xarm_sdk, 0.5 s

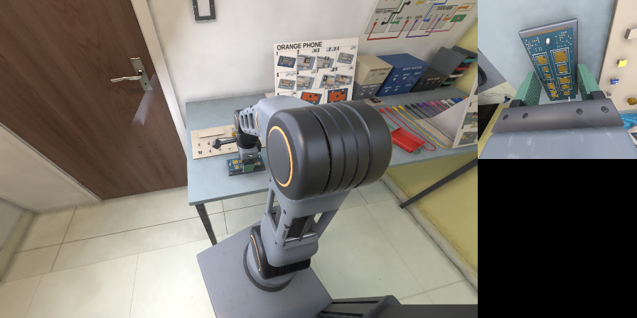R 362 -82 31, 0 0 -100, 96 -26 0, 64. Base. Head -27 51. Camera 8 131 545, 56 -29 -77, -46 -89 0
arm.set_servo_cartesian([362.4, -81.5, 31.5, 180.0, 0.1, 74.7])
arm.set_gripper_position(580)
base.move(0.0, 0.0, 0.0)
head.move(-27.4, 50.5)

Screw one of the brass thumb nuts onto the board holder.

arm.set_servo_cartesian([377.6, -84.8, 50.5, 180.0, 0.1, 81.7])
head.move(-27.3, 50.4)
